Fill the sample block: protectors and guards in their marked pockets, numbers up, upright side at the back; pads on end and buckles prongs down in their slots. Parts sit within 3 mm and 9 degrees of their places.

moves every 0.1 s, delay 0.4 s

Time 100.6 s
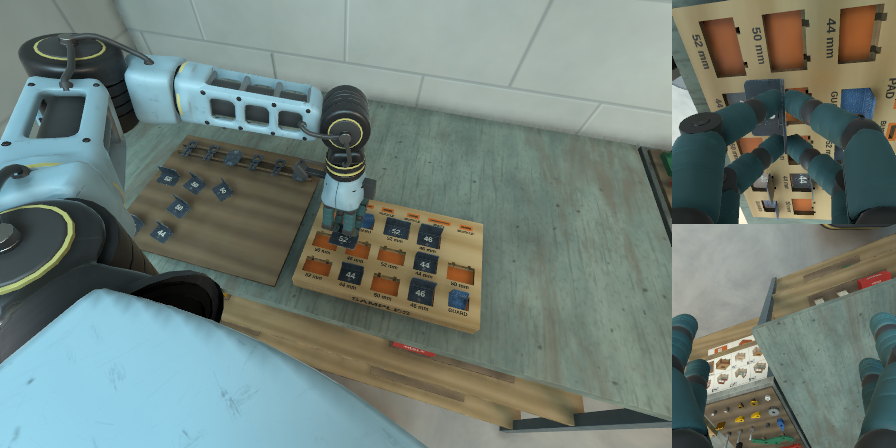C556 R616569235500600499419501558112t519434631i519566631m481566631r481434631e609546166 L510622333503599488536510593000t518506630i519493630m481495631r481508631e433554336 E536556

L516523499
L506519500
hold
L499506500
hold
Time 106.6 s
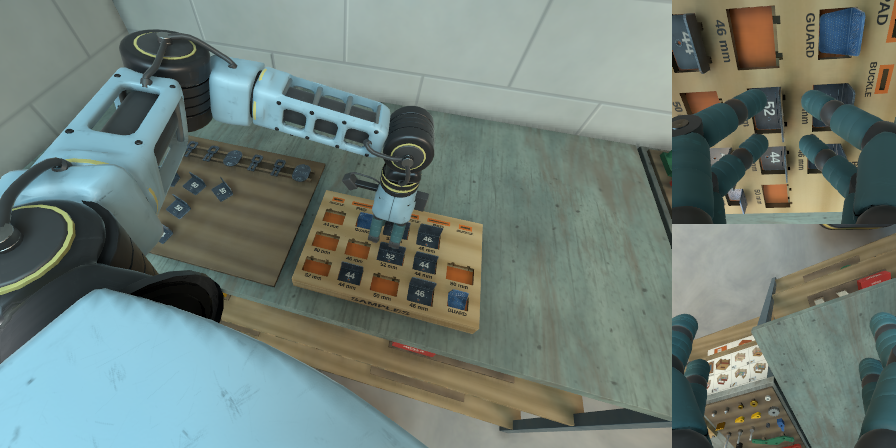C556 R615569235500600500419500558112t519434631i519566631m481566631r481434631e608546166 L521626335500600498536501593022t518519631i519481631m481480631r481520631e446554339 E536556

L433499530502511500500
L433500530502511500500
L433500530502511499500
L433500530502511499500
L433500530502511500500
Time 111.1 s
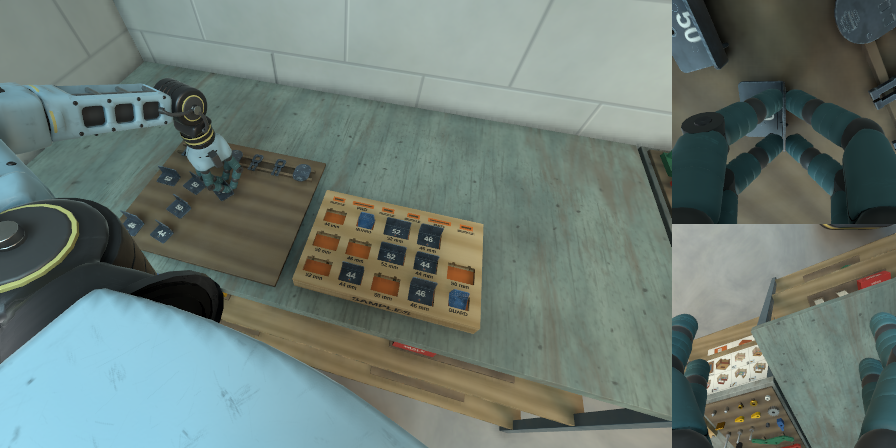C556 R616568235500600499419501558112t519434631i519566631m481566631r481434631e609546166 L435640376506600505577492563000t518507630i519493631m481494631r481507631e399551312 E536556

L510465494499499500500
L522464489498497500500
L536468484498495501500
L549477479497493501500
L558486475497492501500
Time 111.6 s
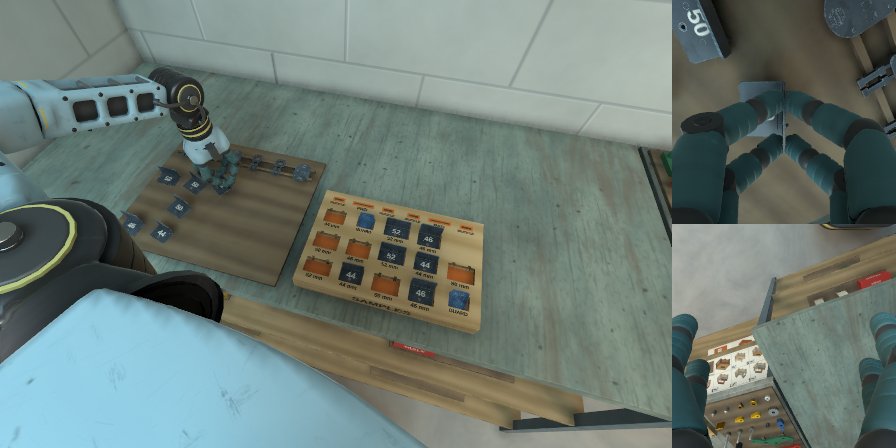C556 R616568235500600499419501558112t519434631i519566631m481566631r481434631e609546166 L437630375506600505577492564000t518506630i519494630m481494631r481506631e398550309 E536556

L563493472496492500500
L564497471496491500500
L564499470496491500500
L565500470496491500500
Re499500500 L565500470496491500500e534500532
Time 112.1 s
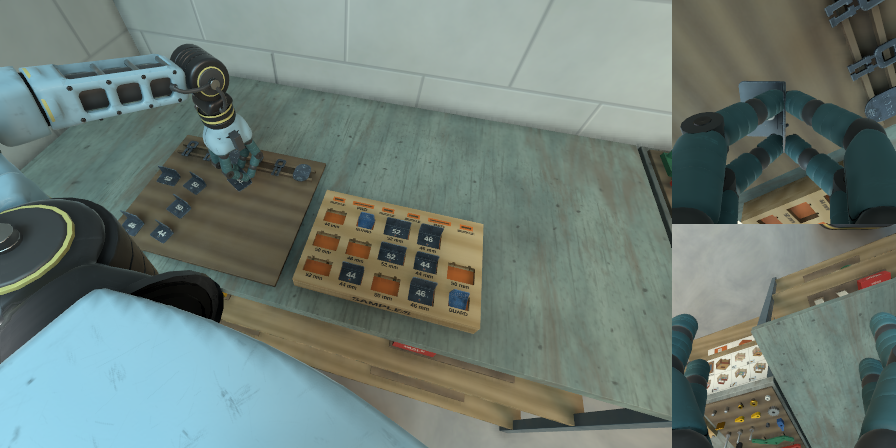C556 R616569236500600499419501558112t519434631i519566631m481566631r481434631e609546167 L457623366505600502570496571000t518506630i519494630m481494631r481506631e400550313 E536556

L565500470496491500500
L565499471497491501500
L565499470497491501500
L565499470496491500500
L565499470496491500500
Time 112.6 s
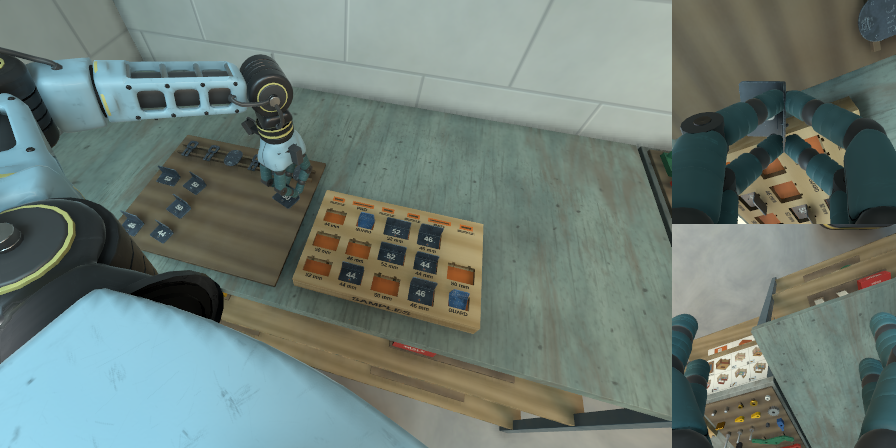C556 R616569235500600499419501558112t519434631i519566631m481566631r481434631e609546166 L484623355504600497560500580000t518506630i519494630m481494631r481506631e412551325 E536556

L565499471496491500500
L565499471497491500500
L565500470497491500500e560503513
Re500500500 L565500470497491500500e563502509
L565500470497491500500
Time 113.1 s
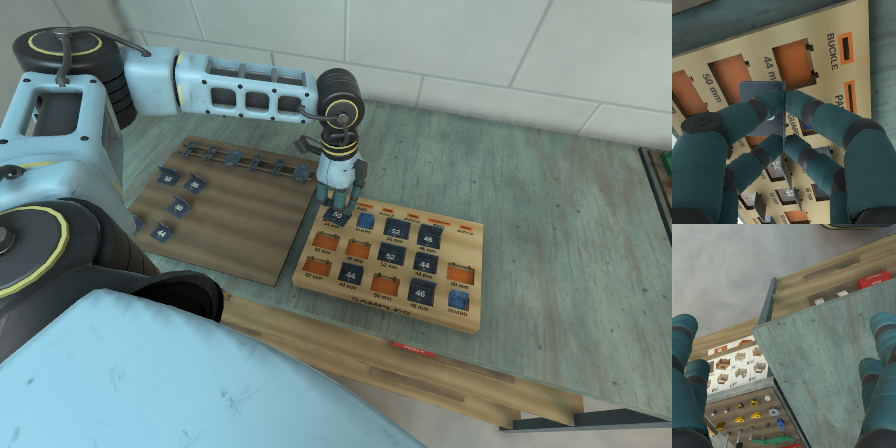C556 R616569235500600499419501558112t519434631i519566631m481566631r481434631e609546166 L507623344503600493551504586000t518506630i519494630m481494631r481506631e432552336 E536556

L565499471497491500500
L565499471496491499500
L564500472496491499500
L560505473497491499500
L554510476498492499500
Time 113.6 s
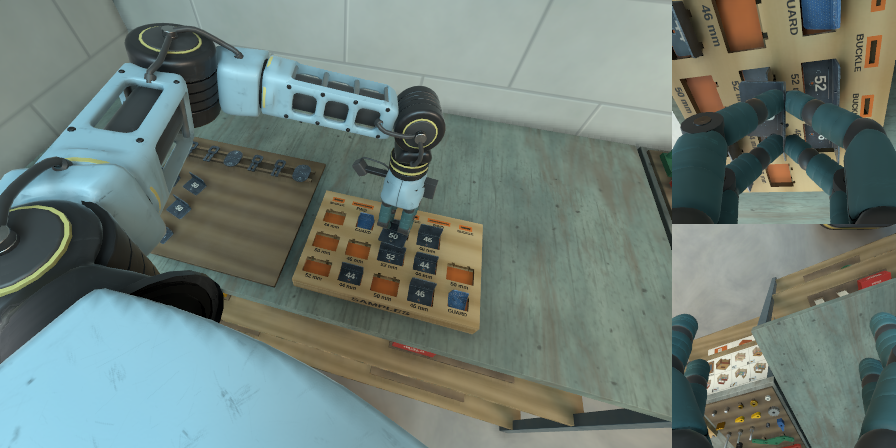C556 R615569235500600499419501558112t519434631i519566631m481566631r481434631e608546166 L534623333502599489540509591000t518506630i519494630m481494631r481506631e457553340 E536556

L540518481498494499500
L527523488499496499500
L514523494
L505518498
L501511500
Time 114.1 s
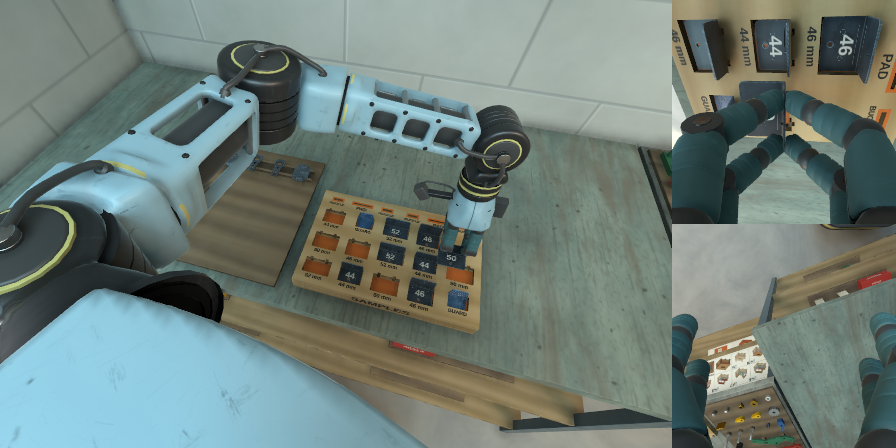C556 R615569235500600499419500558112t519434631i519566631m481566631r481434631e608546166 L557626323503599485529513595000t518506630i519494630m481494631r481506631e479557335 E536556

hold
hold
L498500500
hold
hold
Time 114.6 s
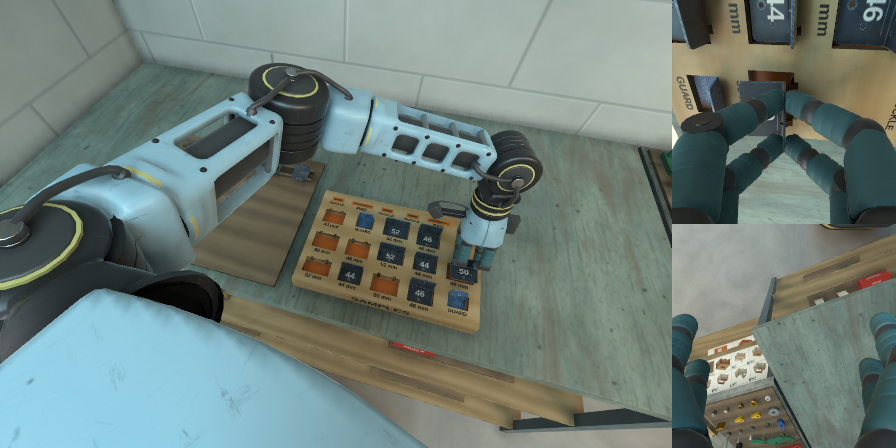C556 R615569235500600499419500558112t519434631i519566631m481566631r481434631e608546166 L561633321504599485528513595000t518506630i519494630m481494631r481506631e484561332 E536556

hold
hold
L498499500
hold
hold
L498500500
hold
L498500500
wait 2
L499500500498499501500
L499501500497499501500
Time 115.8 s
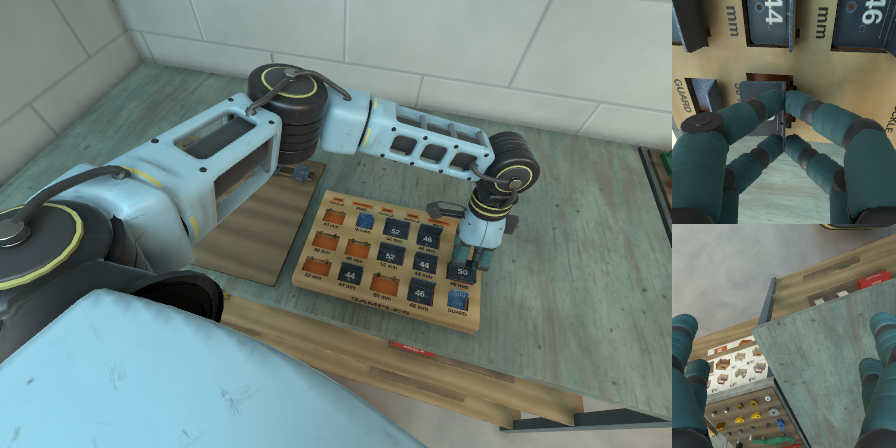C556 R615569235500600499419500558112t519434631i519566631m481566631r481434631e608546166 L560633321505599485528513595000t518506630i519494630m481494631r481506631e483561332 E536556

L499503500497499501500
L499504500498499500500
L498504500
L497503500
L496502501
L496501502500501501500
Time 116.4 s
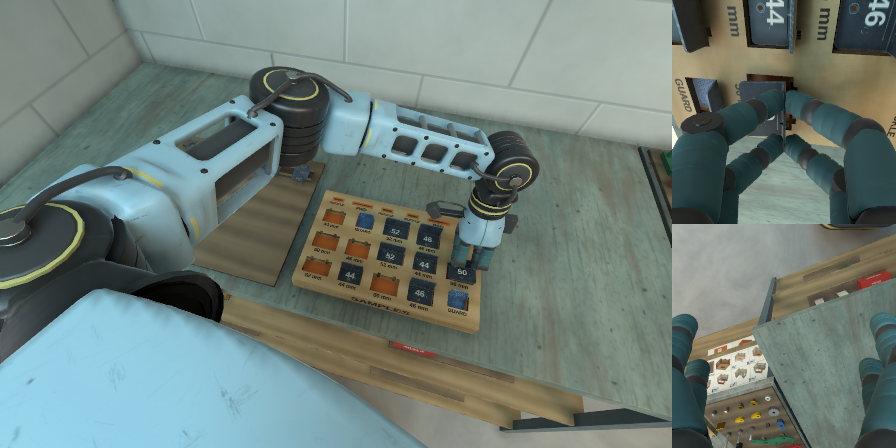C556 R615569235500600499419500558112t519434631i519566631m481566631r481434631e608546166 L560634321504598482526516595000t518506630i519494630m481494631r481506631e484562332 E536556

L498502502500502503500
L500502503500502505500
L500502503501501505500
L500502503503500504500
L500501500510500501500
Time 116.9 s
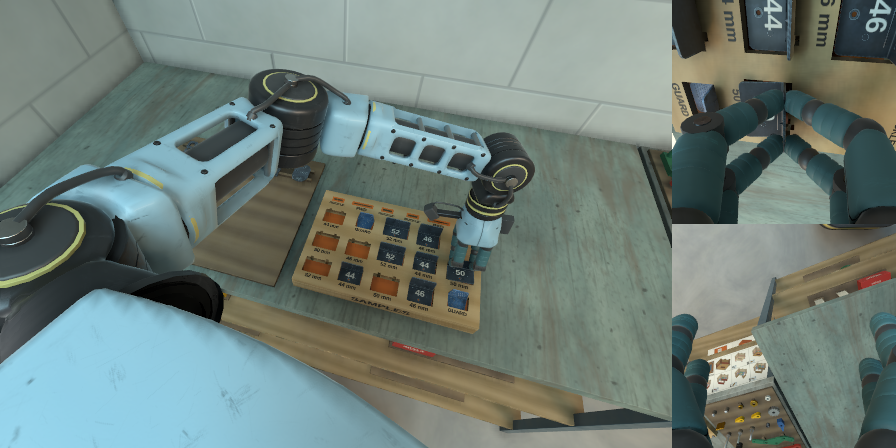C556 R615569235500600499419500558112t519434631i519566631m481566631r481434631e608546166 L560635322503598482527517595000t518506630i519494630m481494631r481506631e484562332 E536556

L499502497515499498500
L498501496514499497500
hold
L499500499504500499500
hold
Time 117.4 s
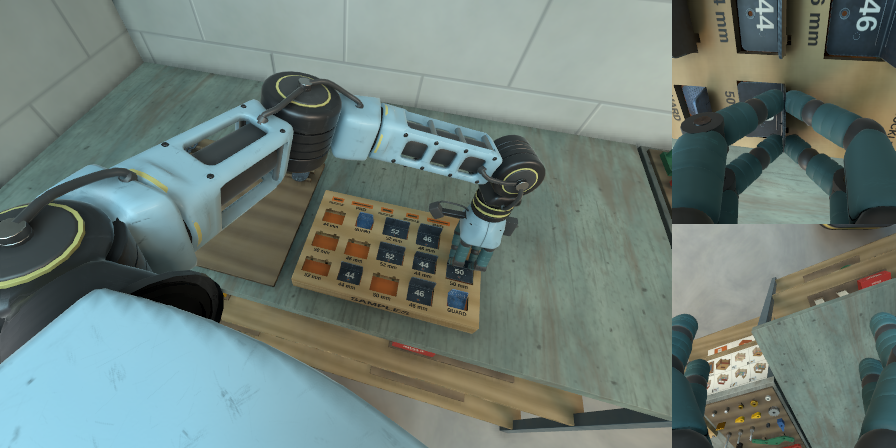C556 R615569235500600499419500558112t519434631i519566631m481566631r481434631e608546166 L560636322499599489527511596000t518506630i519494630m481494631r481506631e487561330 E536556

hold
hold
Lt500495498i500509496m500510496r500490496
Lt500501500i500500499m500499500r500499500
Lt500502500i500498500m500498500r500502500
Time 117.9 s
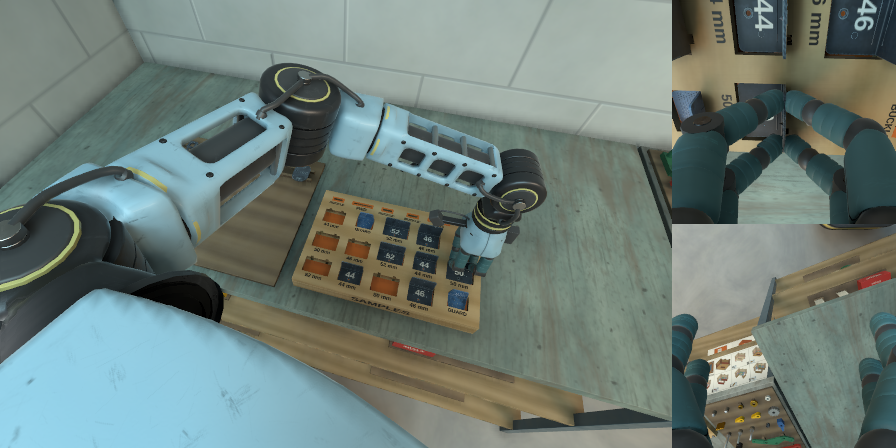C556 R615569235500600499419500558112t519434631i519566631m481566631r481434631e608546167 L561636322500600497526503596000t518506630i519494630m481494631r481506631e487560331 E536556

Lt500504500i500496500m500496500r500504500
Lt500511500i500489500m500489499r500511499
Lt500512500i500488500m500488499r500512499
Lt500508501i500491501m500491500r500509500
Li500496500
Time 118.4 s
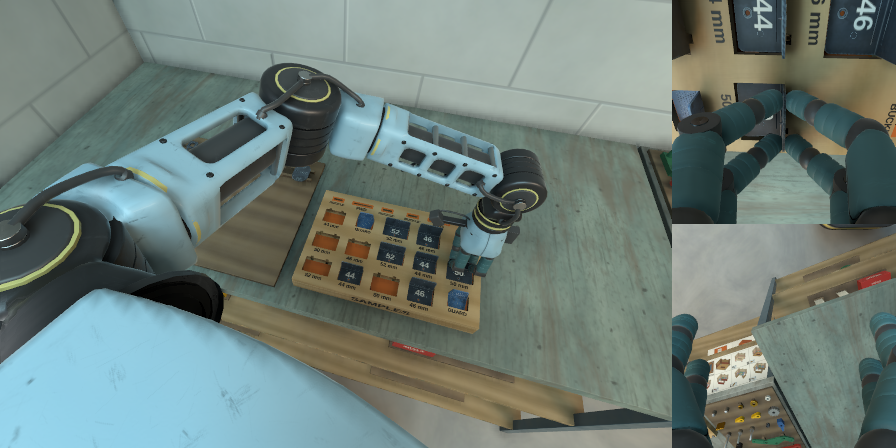C556 R615569235500600499419500558112t519434631i519566631m481566631r481434631e608546166 L561636322500600497526503596001t518509630i519491631m481491631r481509631e487560331 E536556

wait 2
L498498499
L498497499
L498494500
L499491500
L498486500
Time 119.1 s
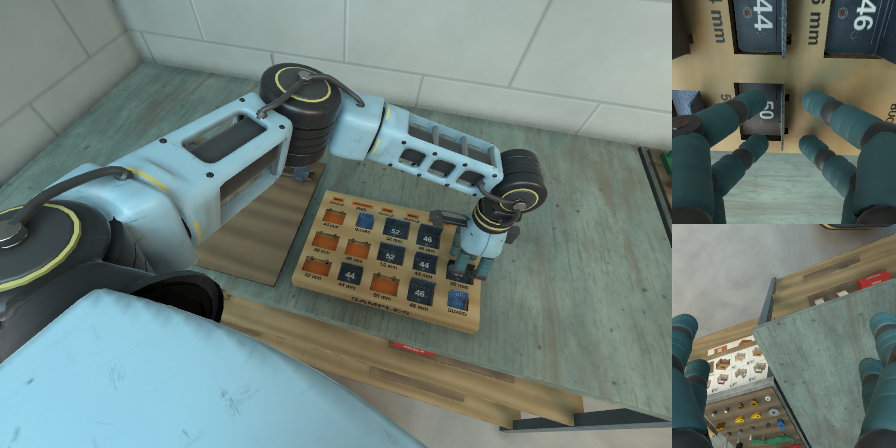C556 R615569235500600499419500558112t519434631i519566631m481566631r481434631e608546166 L561636322500600497526503596022t518520631i519481631m481480631r481519631e487560331 E536556

L497481500
L491477502
L480477505500501500500
L466480509501502500500
L452486513501503500500e455486518
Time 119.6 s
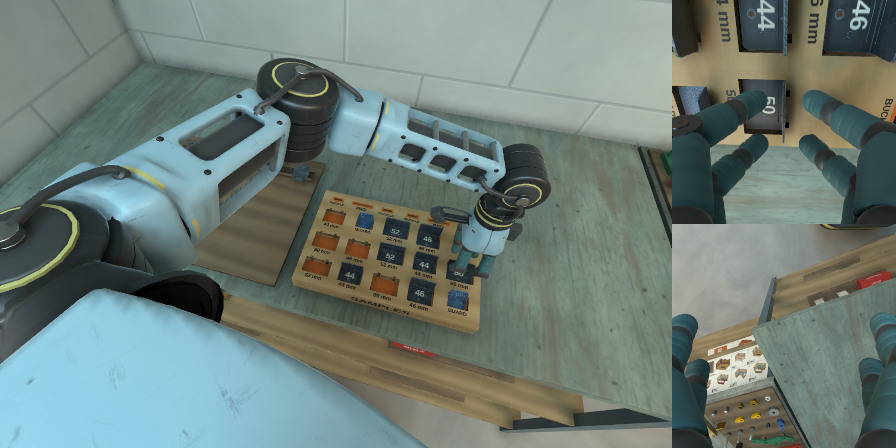C556 R615569235500600499419500558112t519434631i519566631m481566631r481434631e608546166 L560632322501600497526503596022t518520631i519481631m481480631r481519631e486558331 E536556

L441491516501504500500e448488517
Re500500501 L435496517501504500500e440490515
L432498518501504500500
L431500518500504500500
L430500518500504501500
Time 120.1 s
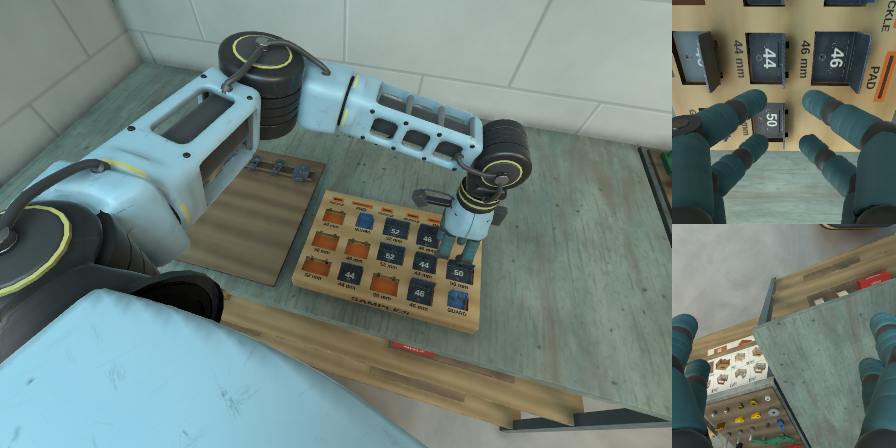C556 R615569235500600500419500558112t519434631i519566631m481566631r481434631e608546166 L547625326501600499529501596022t518520631i519481631m481480631r481519631e472553337 E536556

L430500518501505501500
L430500518501505501500
L430500518501504500500
L430500518501504500500
L430500518501504500500
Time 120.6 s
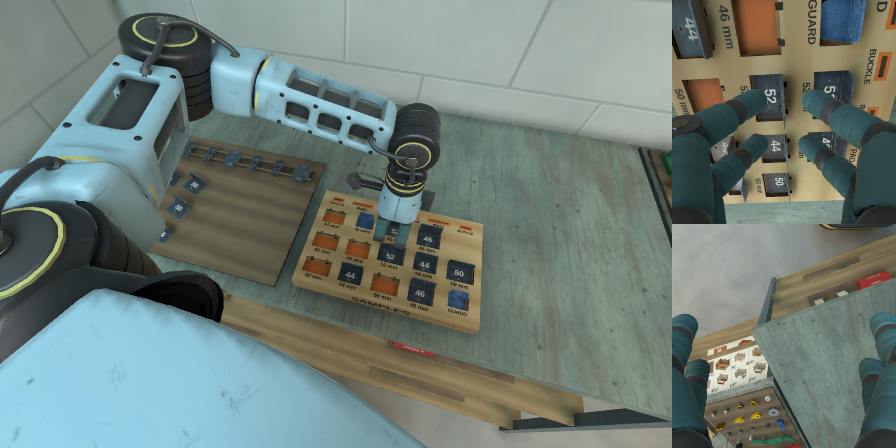C556 R616569235500600500419500558112t519434631i519566631m481566631r481434631e608546166 L518625334502600500535499594022t518520631i519481631m481480631r481519631e445551339 E536556

L430500518501504501500
L430501518501504501500
L431501518501504501500
L431500518501505500500
L431500518501505500500
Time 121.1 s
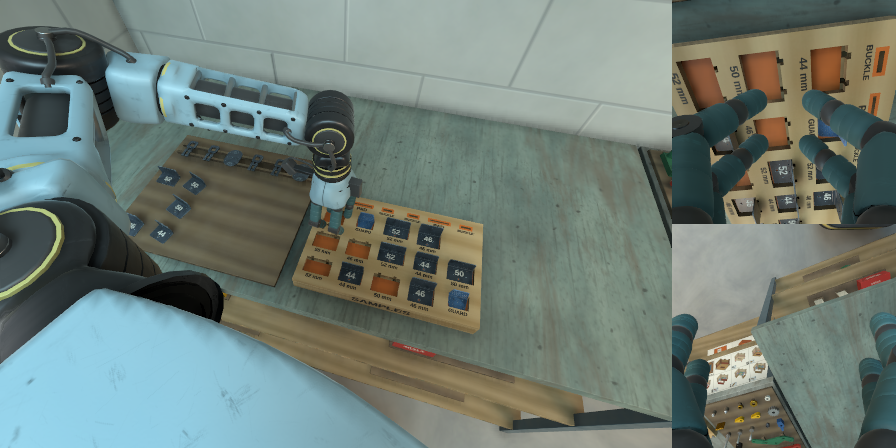C556 R616569235500600500419500558112t519434631i519566631m481566631r481434631e609546166 L493624341503600501540498592022t518520631i519481631m481480631r481519631e418551330 E536556

L431500518502504500500e464503452
L431500518502504500500
L431500518502504500500
L431500518501504500500
L431500518501504501500e484502465
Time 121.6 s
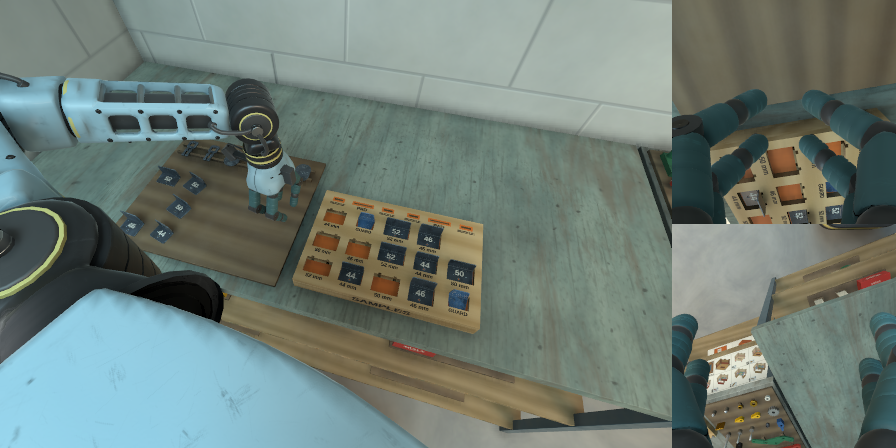C556 R616569235500600499419500558112t519434631i519566631m481566631r481434631e609546166 L463625349503600503546496589022t518520631i519481631m481480631r481519631e399551312 E536556

L431500518501504501500e487504468
L432500518502504501500
L433503517502504500500
L437508516502504500500
L445513514
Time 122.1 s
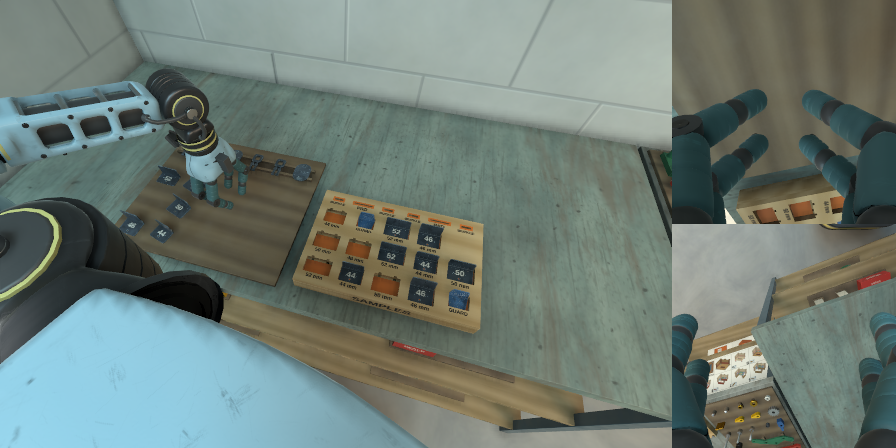C556 R616568236500600499419500558112t519434631i519566631m481566631r481434631e609546167 L439625356504600503551495586022t518520631i519481631m481480631r481519631e390552296 E536556

L457518511501503501500
L470519507501502501500
L483517504
L492512501e501503503
Le500505499
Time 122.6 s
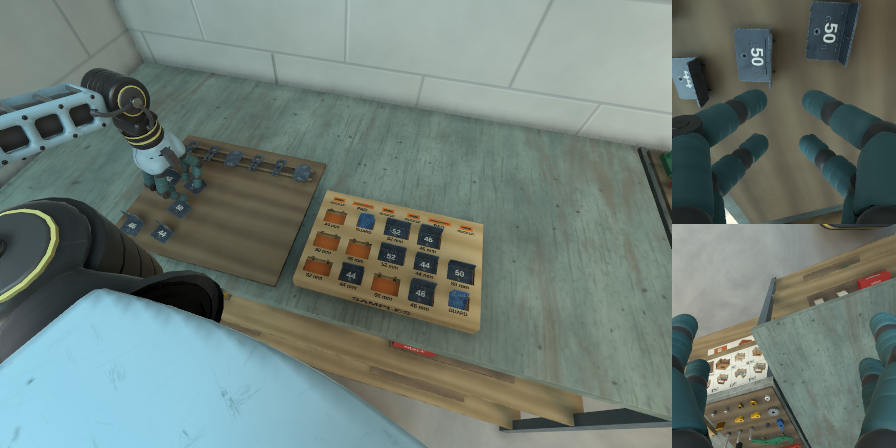C556 R616569236500600499419500558112t519434631i519566631m481566631r481434631e609546167 L415629363505600505555493584022t518520631i519481631m481480631r481519631e389552291 E536556

hold
hold
L500500500
hold
hold
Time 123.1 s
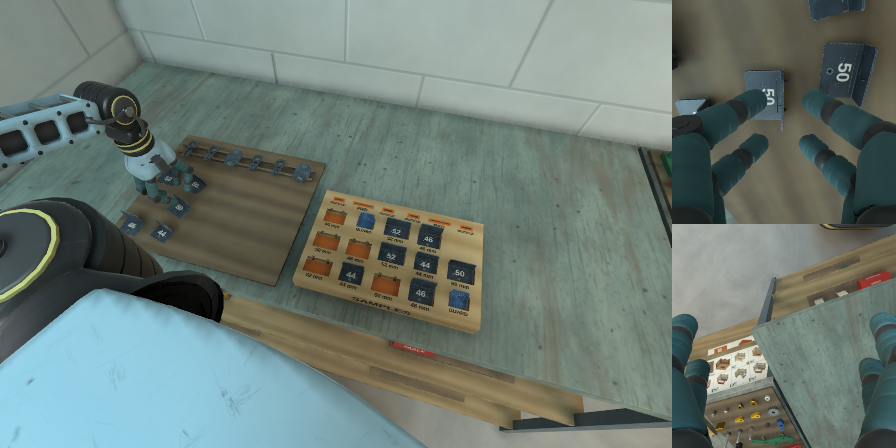C556 R616569236500600499419501558112t519434631i519566631m481566631r481434631e609546167 L411633364504600505556493583022t518520631i519481631m481480631r481519631e389553291 E536556

L500508499t500495500i500504500m500505500r500495500
L500515499501500500500
L500519499t500494500i500504500m500505500
L500517499t500494500i500504500m500505500r500495500
L500512499t500495500i500504500m500505500r500495500
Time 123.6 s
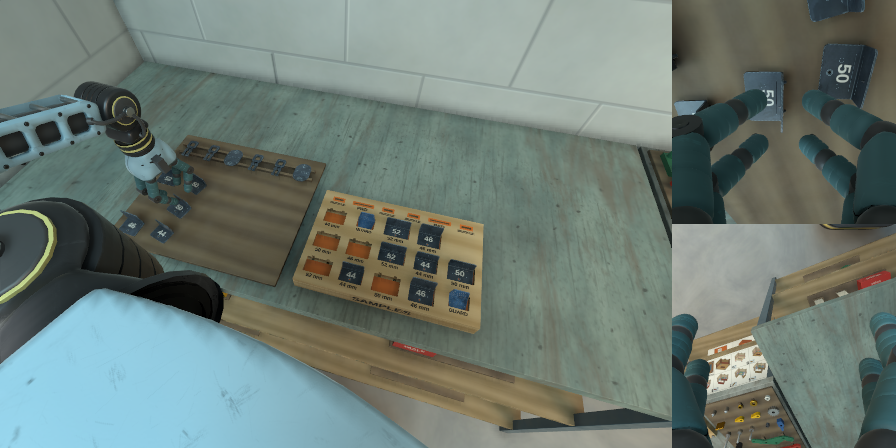C556 R616569236500600499419501558112t519434631i519566631m481566631r481434631e609546167 L411634364504600505556493583021t518519631i519481631m481481631r481519631e389553292 E536556

Lt500494500i500504500m500505500r500495500
Lt500494500i500504500m500505500r500495500
Lt500494500i500504500m500505500r500495500
Li500504500m500505500r500495500
Lt500499500i500504500m500505500r500495500
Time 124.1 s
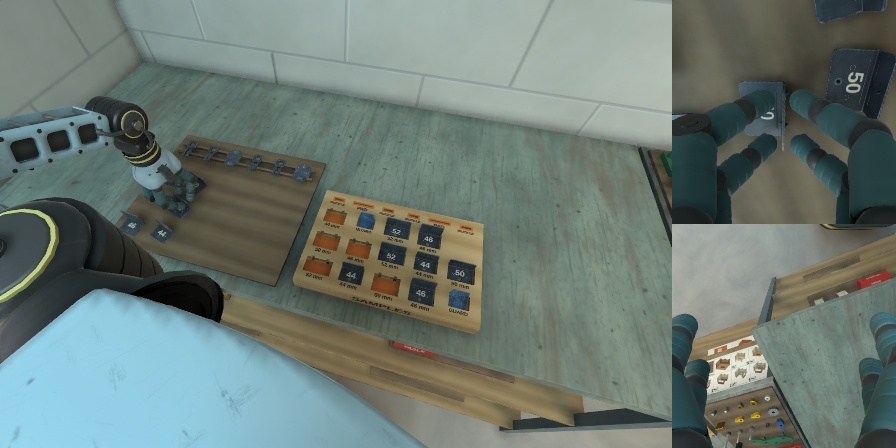C556 R616569236500600499419501558112t519434631i519566631m481566631r481434631e609546167 L411640364504600506556493583005t518509631i519488631m481489631r481511631e390553294 E536556

Lt500495497i500506497m500507497r500494497
Lt500490495i500513494m500513493r500487493
L500497499t500487493i500518490m500519489r500482489
L500494500
L500488499
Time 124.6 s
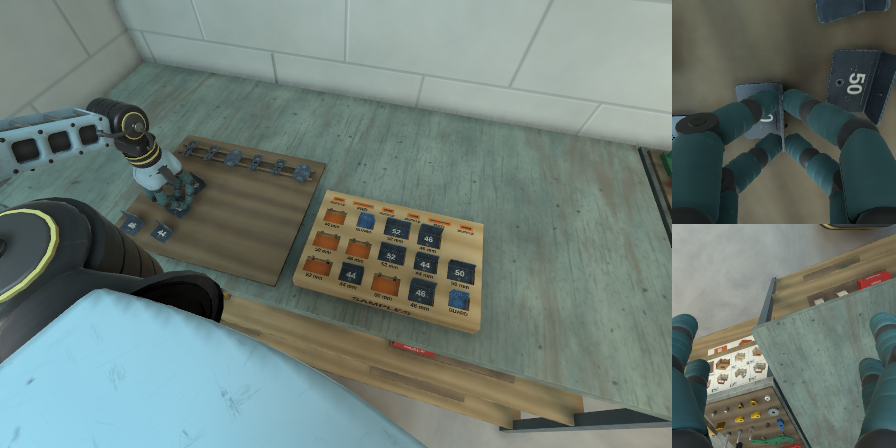C556 R616569236500600499419501558112t519434631i519566631m481566631r481434631e609546167 L411640364504600506556493583000t518506632i519491631m481493632r481507632e390553294 E536556

L501482499r500483491
L504473497
L510466495
L521465490499498500500e497498490
L533468485498497500500e498500493
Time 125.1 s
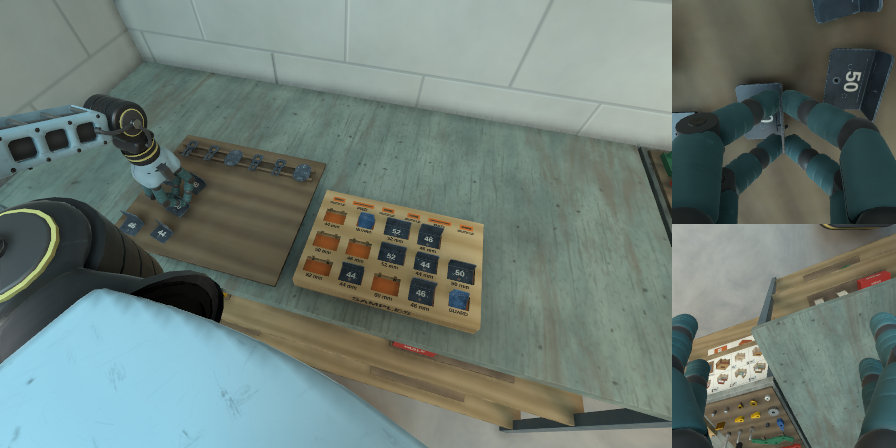C556 R616569236500600499419501558112t519434631i519566631m481566631r481434631e609546167 L411636364504600506556493583000t518504630i519492630m481494631r481506630e389553292 E536556

L546477480497496500500
L556485476496496500500
L562493473495495500500
L564497471495495500500e506500519
L565499471495495500500e509502525
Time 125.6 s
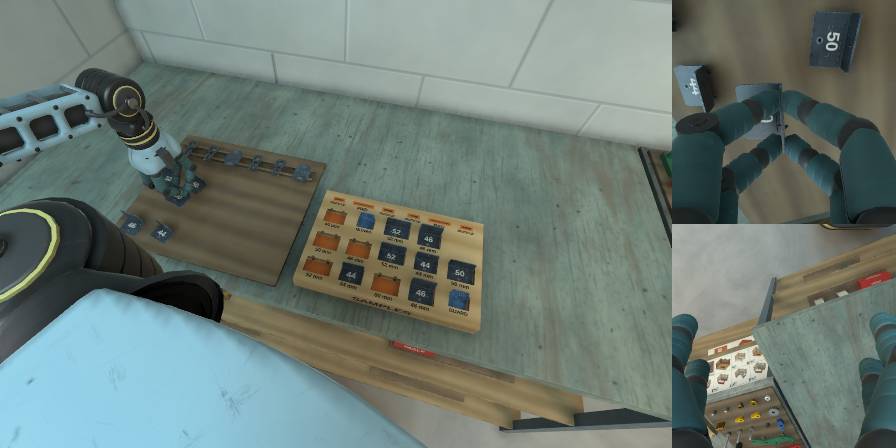C556 R616569236500600499419501558112t519434631i519566631m481566631r481434631e609546167 L423624359504600505553494585000t518504630i519492630m481494631r481506630e388552289 E536556

L565499471496495500500
L565500471496495500500
L565500471496495499500
L565500471496495499500
L565500470495495499500
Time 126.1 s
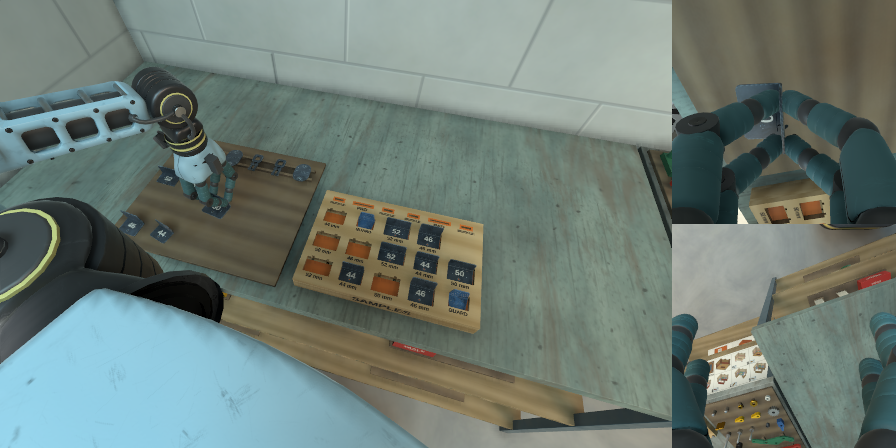C556 R616569236500600499419501558112t519434631i519566631m481566631r481434631e609546167 L448623348503600499547499588000t518504630i519492630m481494631r481506630e391552297 E536556

L565500470495495500500
L564500471496494500500
L565500471496494499500
L565500471496494499500e552498544
L565500470496495499500e557498541
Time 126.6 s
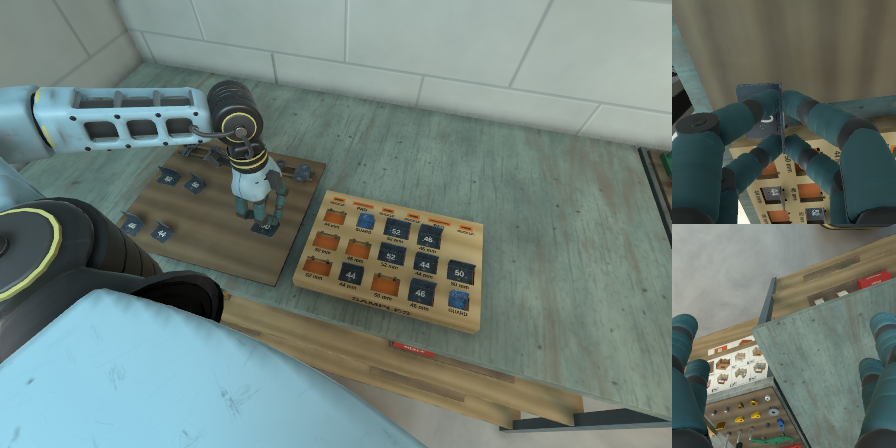C556 R616569236500600499419501558112t519434631i519566631m481566631r481434631e609546167 L474623337502600494541504591000t518504630i519492630m481494631r481506630e401551314 E536556

L565500470496495499500e561496537
L564500471496495500500
L564501472496495499500
L560505473496495499500
L553511476496495499500
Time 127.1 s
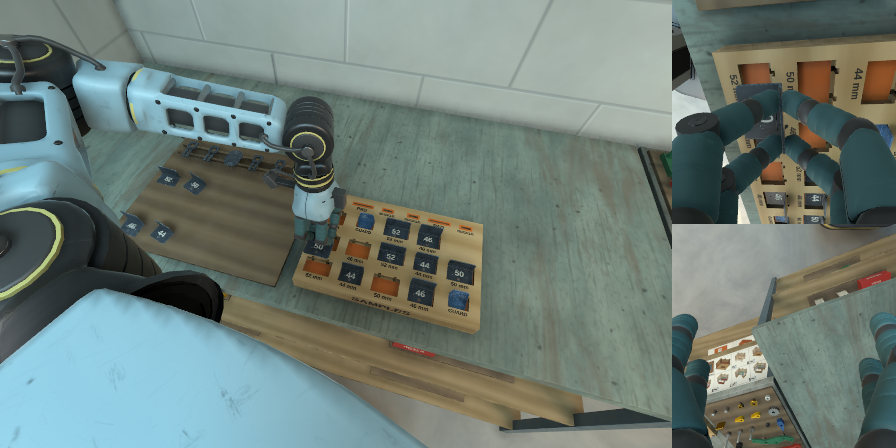C556 R616569235500600499419501558112t519434631i519566631m481566631r481434631e609546166 L497623327503599490534508594000t518504630i519492630m481494631r481506630e422550332 E536556

L540518481
L527523487
L515522493499499499500
L506518497
L501512499
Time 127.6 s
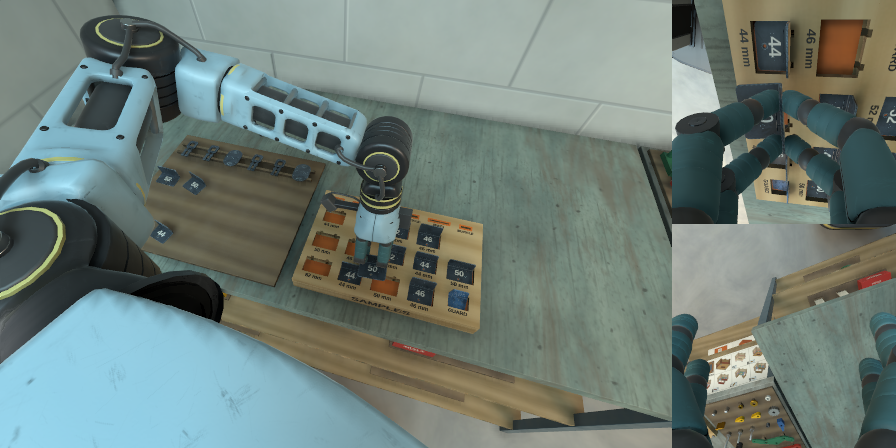C556 R615569235500600499419501558112t519434631i519566631m481566631r481434631e608546166 L521627317503599485528513595000t518504630i519492630m481494631r481506630e445552339 E536556

hold
hold
hold
hold
L499501500501501500500
